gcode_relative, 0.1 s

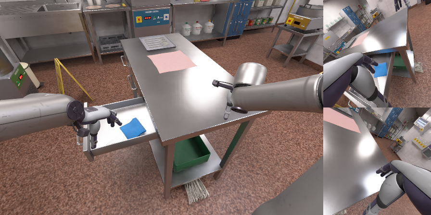R 411 -468 985, 0 0 -100, 65 -76 0, 106, tips 16 -12 136, 28 115 137, 6 116 138, -18 116 134. L 461 47 970, 0 0 -100, -65 76 0, 100, tips 17 12 136, 28 -115 137, 6 -95 138, -16 -100 136. Camera 48 -28 1449, 68 -24 -69, -34 -94 0

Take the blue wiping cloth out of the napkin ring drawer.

T2 G91 G1 X0.0 Y0.0 Z0.0 A0.0 B0.0 C0.0 S72.9
T2 M100 (index) 0.0 1.0 0.0
T2 M100 (middle) 0.0 9.8 -15.4
T2 M100 (ring) 0.2 11.3 -18.3
